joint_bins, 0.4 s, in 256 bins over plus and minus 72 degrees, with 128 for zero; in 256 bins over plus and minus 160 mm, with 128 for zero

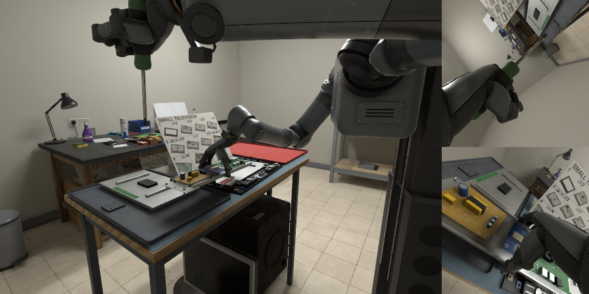R joints 30 16 -56 106 1 -100 80, 507 18 89, -6 5 -100, 96 -28 -7, 96, tips 17 -5 123, 30 113 119, 6 112 121, -19 113 118. L joints 120 144 -122 116 -44 21 40, 515 493 453, 88 45 -12, -44 89 13, 0, tips 23 -36 94, 25 -44 66, 6 -39 66, -13 -38 60. Torso joints 734. Base. Camera 195 796 370, 34 -91 -22, -94 -35 -1

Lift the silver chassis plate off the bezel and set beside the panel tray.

147 118 115 109 139 129 145 228 128 128 128 128 128 128 128 128 128 127 128 129 128 128 128 128 128 128 128 0 128 128 128 128 128 128 128 128 128 128 128 128 128 128 128 128
